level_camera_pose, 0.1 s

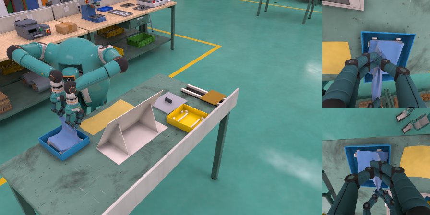R -588 892 1219, -9 99 -11, 61 14 78, 0, tips 0 0 142, 12 -6 142, -12 -4 145. L -491 919 1145, -8 99 -11, -62 -14 -78, 0, tips 0 7 145, 12 -4 146, -12 -3 147. Base. Camera 1052, 0 57 82, 100 0 0
R353723555491599489561514578000t500500500i500500500m500500500 L377730536492599489438486422000t500500500i500500500m500500500 B500500500

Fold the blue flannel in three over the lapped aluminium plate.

R354729556494599492562510578000t500515490i500493496m500486492 L378736538494600492438490422000t500477487i500518490m500518490
